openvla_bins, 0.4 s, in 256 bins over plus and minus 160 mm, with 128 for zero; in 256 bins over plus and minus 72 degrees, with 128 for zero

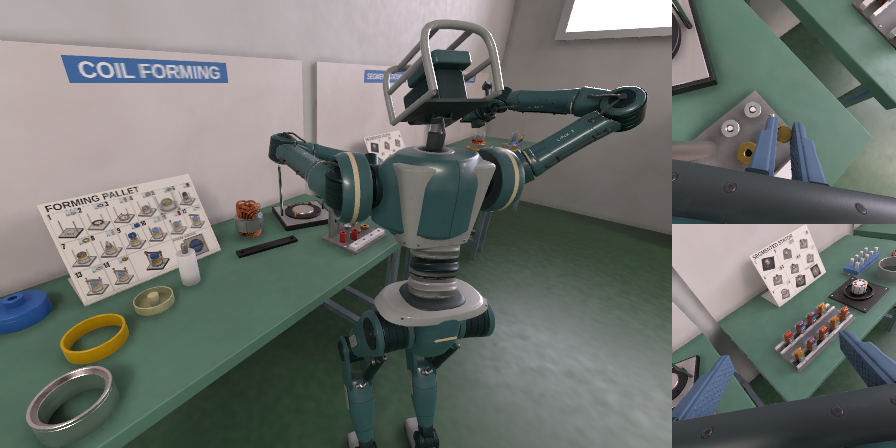R 474 -381 1167, -21 4 98, 97 -8 22, 110. L 126 -104 1242, 4 49 87, 100 5 -7, 15. Base. Camera 599, 2 -90 -43

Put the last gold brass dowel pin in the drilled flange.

128 128 128 128 128 128 255 80 114 154 128 118 123 1 128 128 128
